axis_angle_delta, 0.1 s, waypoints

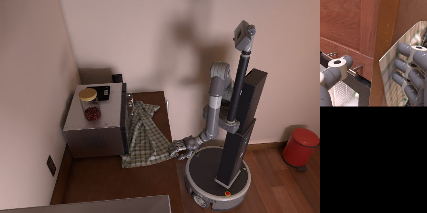R 117 525 894, 51 60 -61, 40 46 79, 75, tips 0 -50 176, 30 50 179, 0 49 178, -30 49 178. Camera -479 1373 2166, 50 -58 -64, -77 -64 -1

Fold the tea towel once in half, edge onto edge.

position: -0.8 -1.5 -0.1; rotation: -0.78 0.62 -0.06 0.3; gripper: 7.5; thumb: 0.0 0.0 0.0; index: 0.0 -0.4 0.0; middle: 0.0 -0.1 0.0; ring: 0.0 -0.2 0.0
